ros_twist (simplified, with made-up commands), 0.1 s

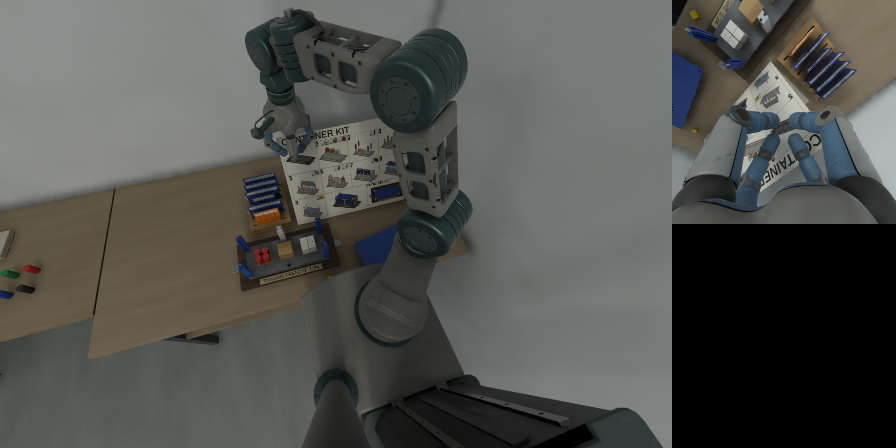R 518 113 277, 3 1 -100, 100 -3 3, 24, tips 0 -22 157, 22 0 157, 0 21 158, -21 0 157. Base. Head -17 62. Camera 1 144 786, 45 -14 -88, -29 -96 0

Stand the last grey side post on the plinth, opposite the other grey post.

twist: {linear: {x: 0.206, y: -0.110, z: 0.066}, angular: {x: -0.02, y: -0.18, z: 0.02}}
gripper: {position: 0.024}
thumb: {thumb_x: 0.000, thumb_y: 0.000, thumb_z: 0.000}
index: {index_x: 0.000, index_y: 0.000, index_z: 0.000}
middle: {middle_x: 0.000, middle_y: 0.000, middle_z: 0.000}
ring: {ring_x: 0.000, ring_y: 0.000, ring_z: 0.000}
cmd_vel: {linear: {x: 0.000, y: 0.000}, angular: {z: 0.00}}
head: {pan: 0.00, tilt: 0.00}
